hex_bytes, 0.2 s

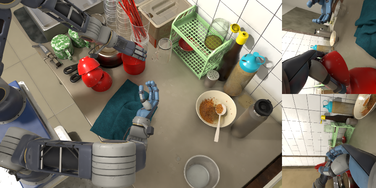R 26 833 439, -23 -61 75, 70 43 57, 37, tips 13 15 104, 17 64 105, 3 64 105, -11 65 102. L -25 909 628, 37 87 32, -85 18 50, 81, tips 13 15 101, 18 -90 104, 4 -88 105, -10 -84 103. Camera 1090, 1 90 44, 100 -1 0

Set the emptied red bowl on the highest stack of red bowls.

80080080080080080089980080080080080080080080080080080080078C8858DE6C572C8870CC800800800800800800800800800800800800
